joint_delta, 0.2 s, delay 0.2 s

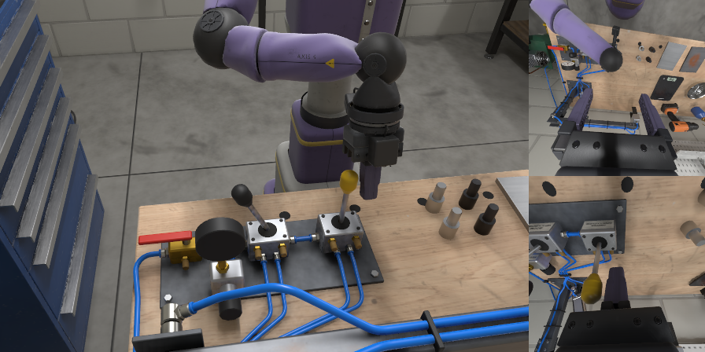R joints 59 24 -66 95 44 -91 54, 413 -60 999, 31 0 -95, -8 100 -3, 0. L joints 130 -10 -90 35 -61 115 -129, 359 -44 1326, 0 0 -100, 0 100 0, 68. Torso joints 478. Camera 826 -272 1445, -71 11 -69, 14 99 1

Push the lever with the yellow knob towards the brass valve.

R494526508516506504490500
